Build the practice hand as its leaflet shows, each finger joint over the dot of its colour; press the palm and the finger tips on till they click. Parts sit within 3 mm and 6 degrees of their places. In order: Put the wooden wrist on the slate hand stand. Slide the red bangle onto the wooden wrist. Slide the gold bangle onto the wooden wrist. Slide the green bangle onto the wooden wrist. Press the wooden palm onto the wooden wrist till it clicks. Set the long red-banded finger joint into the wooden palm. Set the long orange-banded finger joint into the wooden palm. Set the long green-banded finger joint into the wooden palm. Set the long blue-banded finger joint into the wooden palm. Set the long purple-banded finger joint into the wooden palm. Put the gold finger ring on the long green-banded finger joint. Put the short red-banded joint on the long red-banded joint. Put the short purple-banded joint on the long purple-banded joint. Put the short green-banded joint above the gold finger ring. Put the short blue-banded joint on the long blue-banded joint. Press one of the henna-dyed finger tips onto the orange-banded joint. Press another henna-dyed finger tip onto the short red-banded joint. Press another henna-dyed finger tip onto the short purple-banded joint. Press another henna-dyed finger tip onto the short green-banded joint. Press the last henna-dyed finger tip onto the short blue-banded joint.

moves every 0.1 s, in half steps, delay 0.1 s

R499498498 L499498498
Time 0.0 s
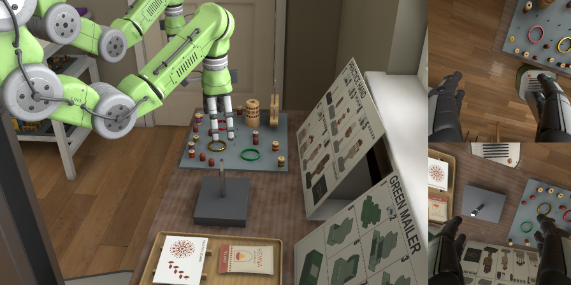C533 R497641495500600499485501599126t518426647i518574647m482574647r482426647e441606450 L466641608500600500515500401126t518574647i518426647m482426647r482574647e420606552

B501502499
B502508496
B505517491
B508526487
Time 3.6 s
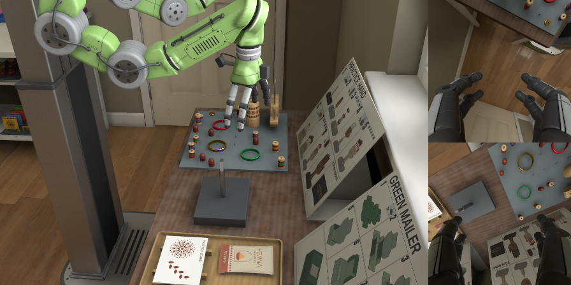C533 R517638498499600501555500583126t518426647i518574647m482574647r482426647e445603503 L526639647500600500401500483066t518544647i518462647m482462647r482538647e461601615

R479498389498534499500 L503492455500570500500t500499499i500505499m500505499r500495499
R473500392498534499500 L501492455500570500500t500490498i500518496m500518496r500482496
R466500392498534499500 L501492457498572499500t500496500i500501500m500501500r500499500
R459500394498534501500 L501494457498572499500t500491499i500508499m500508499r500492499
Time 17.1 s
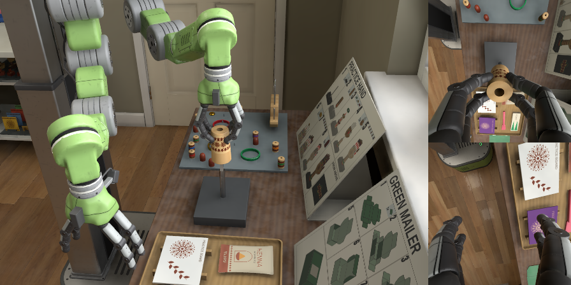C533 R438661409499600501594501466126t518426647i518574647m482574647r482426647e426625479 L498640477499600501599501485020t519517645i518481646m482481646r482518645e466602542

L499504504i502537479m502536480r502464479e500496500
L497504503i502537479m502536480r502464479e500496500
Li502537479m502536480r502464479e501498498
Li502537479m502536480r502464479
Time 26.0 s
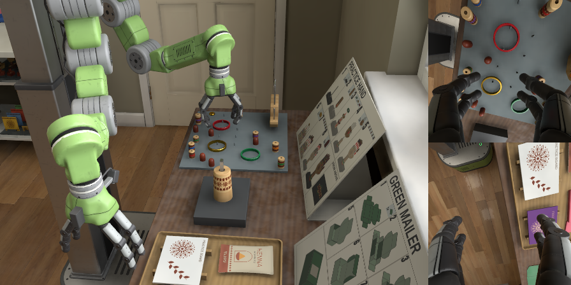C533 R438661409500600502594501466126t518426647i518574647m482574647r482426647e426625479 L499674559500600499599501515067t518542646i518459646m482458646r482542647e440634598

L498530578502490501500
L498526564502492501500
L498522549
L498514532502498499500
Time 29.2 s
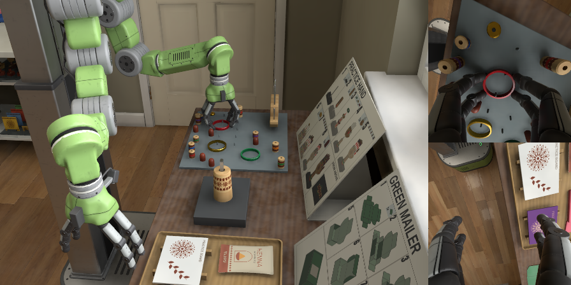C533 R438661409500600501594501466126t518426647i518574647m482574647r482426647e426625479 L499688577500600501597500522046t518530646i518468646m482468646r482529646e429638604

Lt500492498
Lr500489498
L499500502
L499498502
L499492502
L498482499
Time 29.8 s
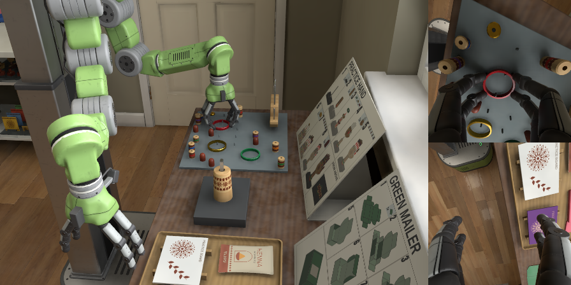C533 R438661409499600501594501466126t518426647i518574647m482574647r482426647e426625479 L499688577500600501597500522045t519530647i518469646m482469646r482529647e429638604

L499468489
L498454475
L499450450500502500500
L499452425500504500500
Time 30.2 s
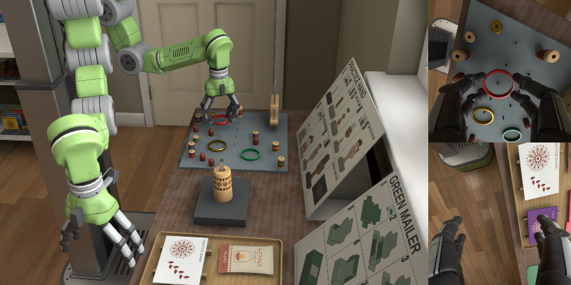C533 R438661409499600501594501466126t518426647i518574647m482574647r482426647e426625479 L499680573500600501598499522045t519530647i518469646m482469646r482529647e430637604

L499454409499506502500
L497460400498508501500
L498462396498510501500
L498462396498512499500
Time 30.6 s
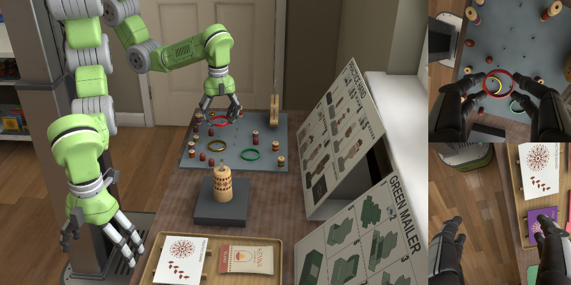C533 R438661409499600501594501466126t518426647i518574647m482574647r482426647e426625479 L499671553500600501599500517044t519530647i518469646m482469646r482529647e440634598

L498464396498512499500
L498466396498512501500
L500466397498512501500
L500466397498512499500
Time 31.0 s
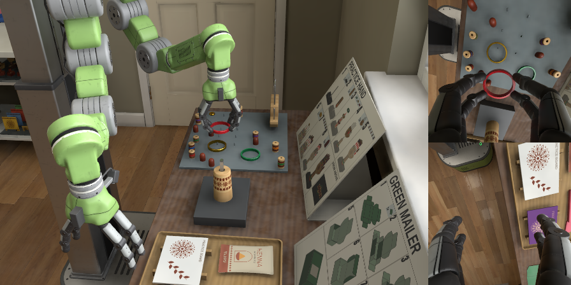C533 R438661409499600501594501466126t518426647i518574647m482574647r482426647e426625479 L499664530500600501600500508044t519530647i518469646m482469646r482529647e450629585

L500466397498512499500
L500466397498512499500
L498466396498512499500
L498466396496512499500
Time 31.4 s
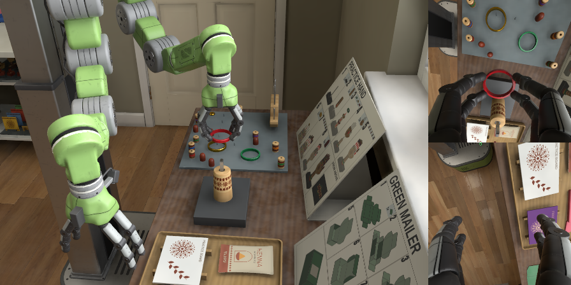C533 R438661409499600501594501466126t518426647i518574647m482574647r482426647e426625479 L499657506500600502600500499044t519529647i518469646m482469646r482529647e458622568

L499470401496512499500
L500478407496512499500
L500494419496510499500
L500510438498508499500
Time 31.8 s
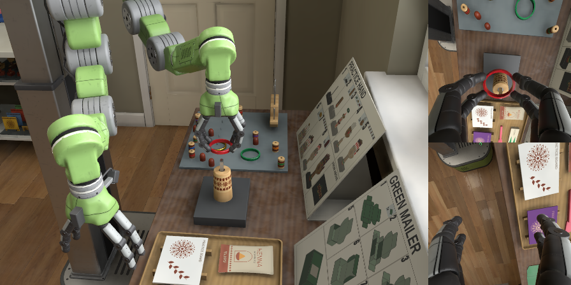C533 R438661409499600501594501466126t518426647i518574647m482574647r482426647e426625479 L498652485500600501600500490044t519529647i518469646m482469646r482529647e463613551

L499530465498506499500
L499542487496504499500
L500534500
L501518502
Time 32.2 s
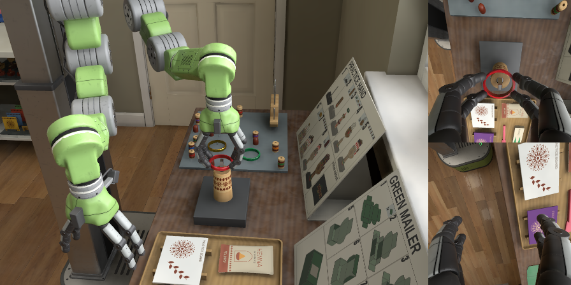C533 R438661409499600501594501466126t518426647i518574647m482574647r482426647e426625479 L498659477500600502599501486044t519529647i518469646m482469646r482529647e464611544

hold
hold
Lt499491498i501511498m501511498r501489497
hold
L499500504
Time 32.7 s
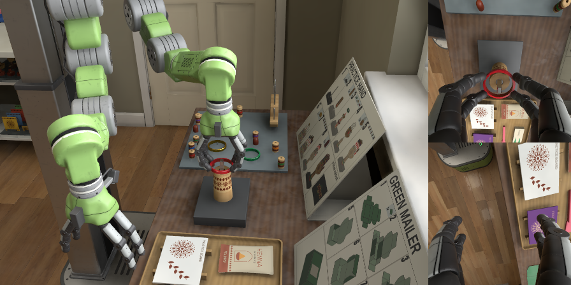C533 R438661409499600501594501466126t518426647i518574647m482574647r482426647e425625479 L498660477500600501599500486044t519529647i518469646m482469646r482529647e464612545

L500508500
L501520498
L499540498
L498556501
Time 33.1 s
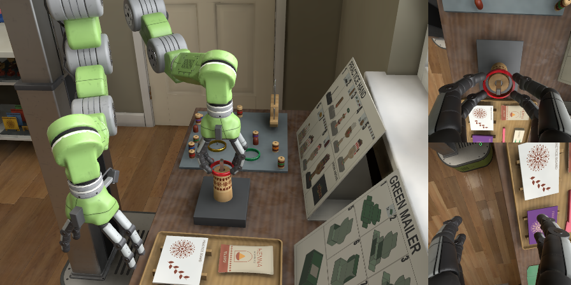C533 R438661409499600501594501466126t518426647i518574647m482574647r482426647e425625479 L499662477500600501599500486044t518529647i518469646m482469646r482528646e464612545

L498558501498502499500
L499552502
L499542504
L499532504
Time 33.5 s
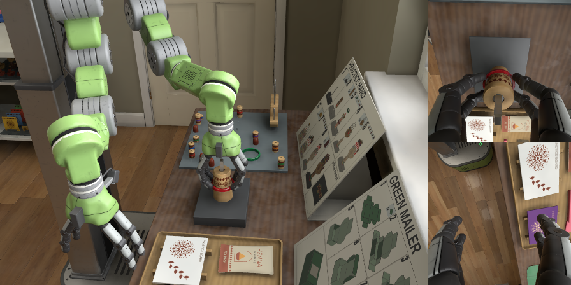C533 R438661409499600501594501466126t518426647i518574647m482574647r482426647e425625479 L499675477500600501599500485044t518529647i518469646m482469646r482528646e464615545

L497522503
L499512502t500493498i501509499m501509499r501492498
L498506501t500498500i500503500m500503500r500497500
Lt500501500i500499500m500499500r500501500
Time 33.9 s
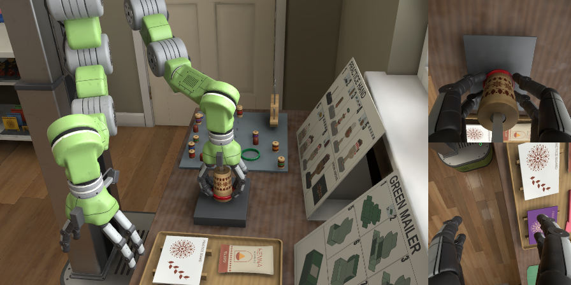C533 R438661409499600501594501466126t518426647i518574647m482574647r482426647e425625479 L499680477500600500599500485044t518529646i518468646m482469646r482528646e464615546

Lt500502500r500502500
Lt500502500i500498500m500498500r500502500
Lt500502500i500498500m500498500r500502500
Lt500506500i500494500m500494500r500507500
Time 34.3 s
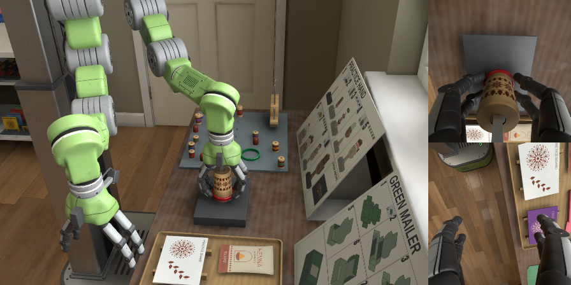C533 R438661409499600501594501466126t518426647i518574647m482574647r482426647e426625479 L499681477500600500599500485048t519532647i518467647m482467647r482530647e464616546

Lt500509500i500492500m500492500r500510500
Li500494500m500494500
hold
hold
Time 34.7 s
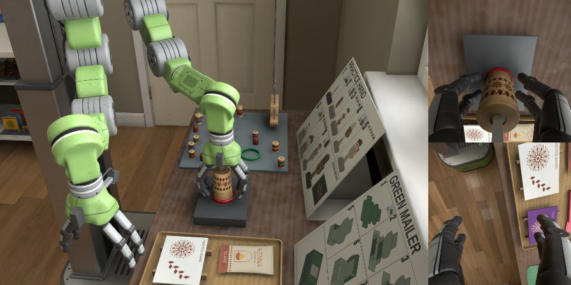C533 R438661409499600501594501466126t518426647i518574647m482574647r482426647e426625479 L499680477500600500599500485063t519540647i518460647m482460647r482539647e464616546

hold
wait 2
L499488504
L499472504
L499448502
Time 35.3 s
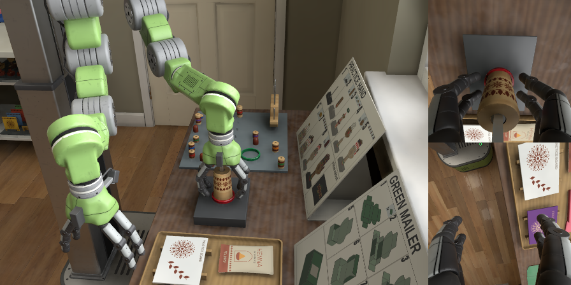C533 R438661409499600501594501466126t518426647i518574647m482574647r482426647e426625479 L498680477500600500599500485065t519541647i518459647m482459647r482540647e464616546

L499426502
L498412501
L497410503
L498420508
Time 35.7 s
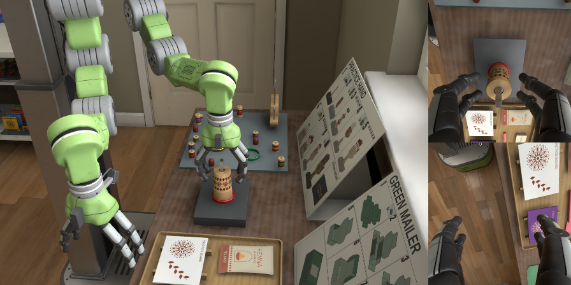C533 R438661409499600501594501466126t518426647i518574647m482574647r482426647e425625479 L498666477500600499599500485065t519541647i518459647m482459647r482540647e464614546

L499436518t500501500i500499500m500499500r500501500
L497462543502498501500
L496486569502496501500
L495512592502492501500m500499500r500501500
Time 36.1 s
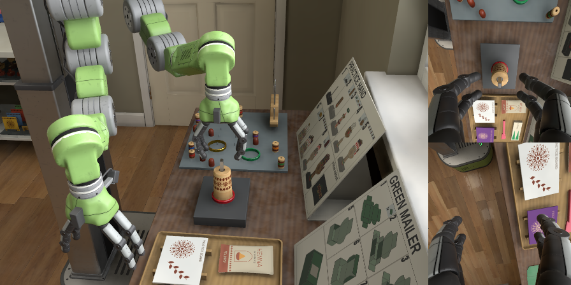C533 R438661409499600502594501466126t518426647i518574647m482574647r482426647e426625479 L498652481500600499599499486066t519541647i518459647m482459647r482541647e464612547

L495530604502490501500
L495542606502490501500
L494548602502488501500
L493554599504486501500
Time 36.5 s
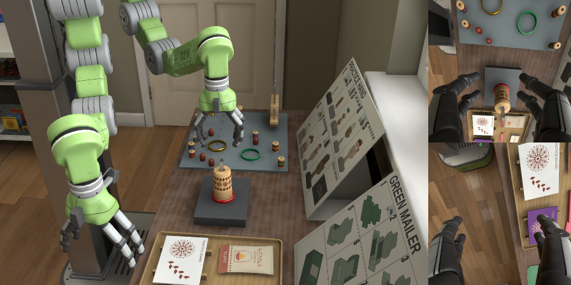C533 R438661409500600502594501466126t518426647i518574647m482574647r482426647e426625479 L498657502501600499600499492067t519542647i518458647m482458647r482542647e459622564

L493556599504486501500
L493556599502486501500
L493556597502486501500
L493550589502488501500
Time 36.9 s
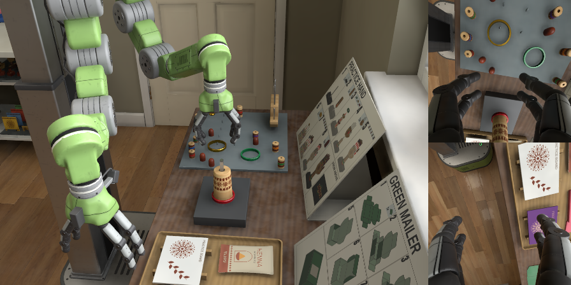C533 R438661409499600502594501466126t518426647i518574647m482574647r482426647e426625479 L496669523500600500600500503067t519542647i518458647m482458647r482542647e452632581

L494544577502490501500
L496536563500492500500
L498528549
L498518532502498501500
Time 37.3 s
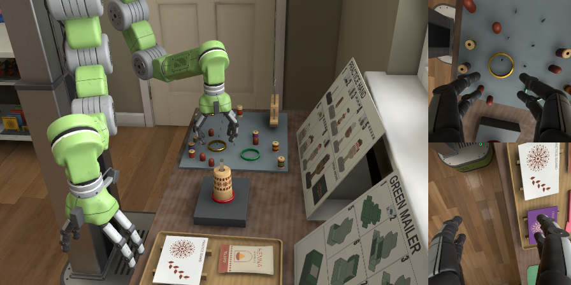C533 R438661409499600501594501466126t518426647i518574647m482574647r482426647e426625479 L495679540500600500599500511067t519542647i518458647m482458647r482542647e444638593

L497510520
L499504510
Le490466508
Le492466508
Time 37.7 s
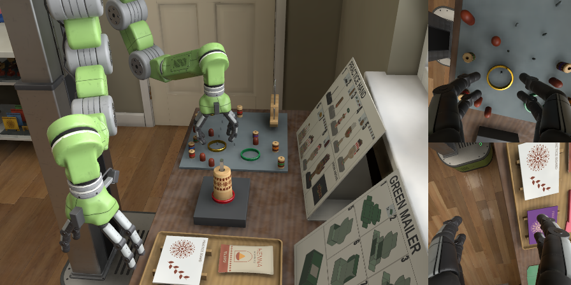C533 R438661409499600501594501466126t518426647i518574647m482574647r482426647e426625479 L495682545500600500599500512067t519542647i518458647m482458647r482542647e441639596

Le492466508
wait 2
L497508503i500501500m500501500r500499500
L497518503t500496500i500506500m500506500r500494500
L497526503t500498500i500501500m500502500r500498500
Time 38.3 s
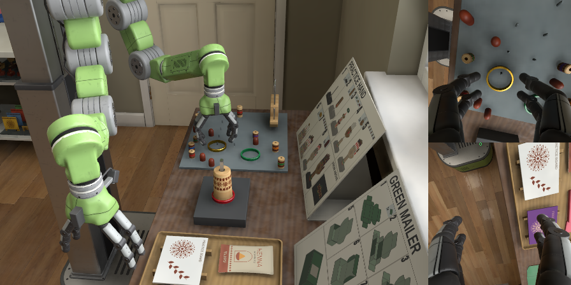C533 R438661409499600501594501466126t518426647i518574647m482574647r482426647e426625479 L495683545500600501599500512066t519542647i518459647m482459647r482541647e441639596

L498528501t500496500i500505500m500505500r500495500
L500520500t500501500i500498500m500499500r500502500
L500512500m500498500r500502500
Li500498500
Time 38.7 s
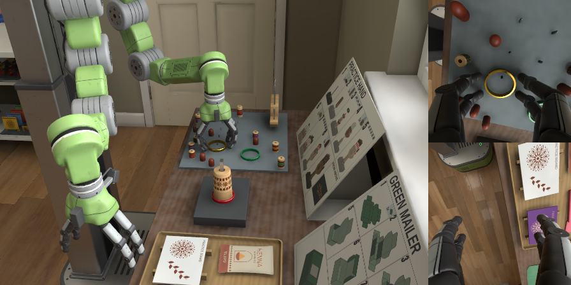C533 R438661409499600501594501466126t518426647i518574647m482574647r482426647e426625479 L495688545499600501599500512061t519539647i518462647m482462647r482538647e441640597

hold
hold
Lt500497500i500503500m500503500r500497500
Lt500495500i500505500m500505500r500495500
Lt500495500
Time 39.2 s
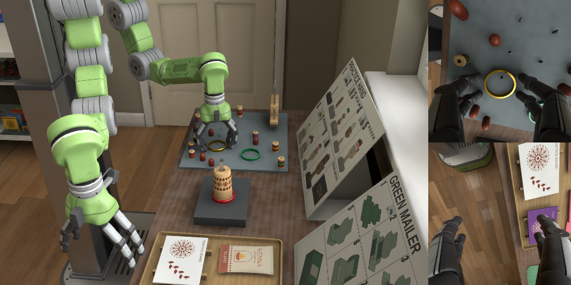C533 R438661409499600501594501466126t518426647i518574647m482574647r482426647e426625479 L495688545500600501599500512061t519539647i518461647m482461646r482539646e440640597

Lt500495500i500505500m500505500r500495500
Lt500495500i500505500m500505500r500495500
Lt500495500i500505500m500505500r500495500
Lt500495500i500505500m500505500r500495500
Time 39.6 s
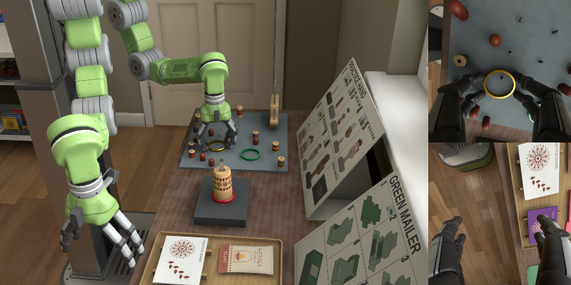C533 R438661409499600501594501466126t518426647i518574647m482574647r482426647e426625479 L495688545500600500599500512051t519533647i518466647m482466647r482534646e440640597

Lt500499500i500501500m500505500r500495500
Lm500499500r500495500
Lt500497499i500503499m500503499r500498499
Lt500493498i500509498m500508498r500493498
Lt500490497i500514497m500514497r500489497
Lt500491498r500489498
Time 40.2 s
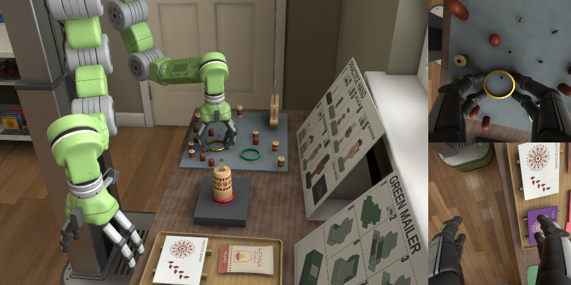C533 R438661409499600501594501466126t518426647i518574647m482574647r482426647e426625479 L495688545500600501599500512046t519530646i518468646m482469646r482530646e440640597

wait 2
L499498502m500512498
L499496502
L499490502
L499484502
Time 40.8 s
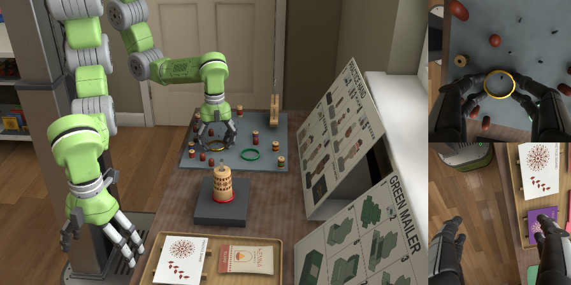C533 R438661409499600501594501466126t518426647i518574647m482574647r482426647e426625479 L495688545500600501599500512045t519530646i518469646m482470646r482530646e441640597

L500468494
L500452484
L500442461500502500500
L501440440500504500500
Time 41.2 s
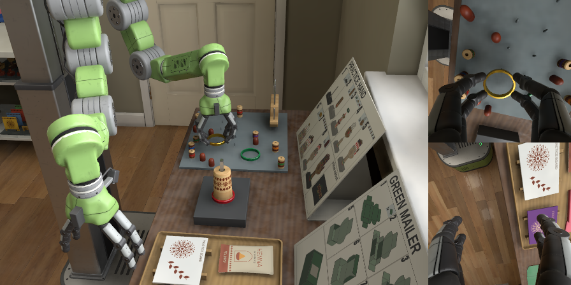C533 R438661409499600501594501466126t518426647i518574647m482574647r482426647e426625479 L495680542500600501599500512045t519530646i518469646m482470646r482530646e442639595

L502442422500506500500
L502446412500506500500
L504448406498508499500
L504450406498510499500
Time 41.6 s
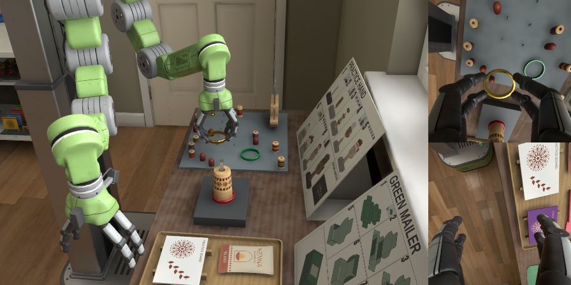C533 R438661409499600501594501466126t518426647i518574647m482574647r482426647e426625479 L496668524500600501600500507045t519530646i518469646m482470646r482530646e450632583

L502450405498512499500
L502452405498512499500
L504454406498512499500
L504458406498512501500
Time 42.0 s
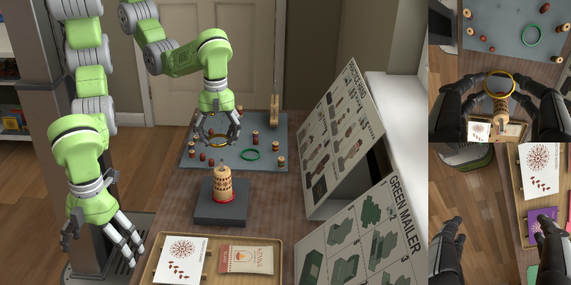C533 R438661409499600501594501466126t518426647i518574647m482574647r482426647e426625479 L497658503500600501600500498045t519530646i518469646m482470646r482530646e458623566

L503466410498512501500
L503476416498510499500
L504494431497510497500
L502512447496508499500
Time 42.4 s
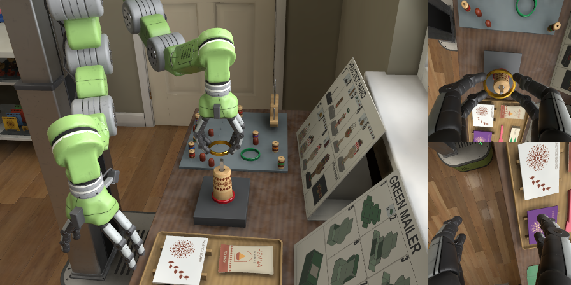C533 R438661409499600501594501466126t518426647i518574647m482574647r482426647e426625479 L498652483500600502599501490045t519530646i518469646m482470646r482530646e464613549

L499532471496506499500
L501542490496504499500
L501534502
L501516504498500499500
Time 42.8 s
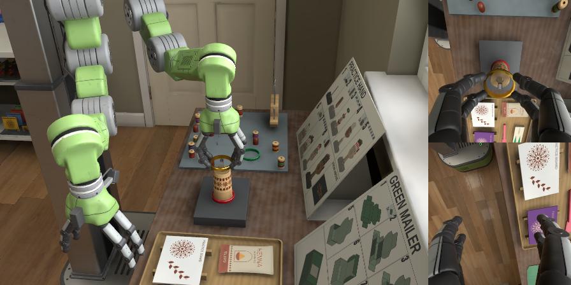C533 R438661409499600501594501466126t518426647i518574647m482574647r482426647e426625479 L498659477500600501599500486045t519530646i518469646m482470646r482530646e464611544

L499506504
hold
hold
hold
L499508502
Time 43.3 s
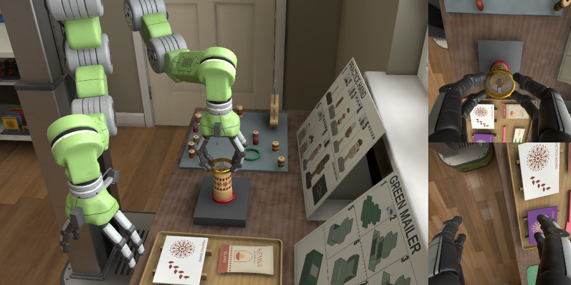C533 R438661409499600501594501466126t518426647i518574647m482574647r482426647e425625479 L498660477500600500599500486045t519530646i518469646m482470646r482530646e464613545

L498522499
L498540499
L498554499
L498558501
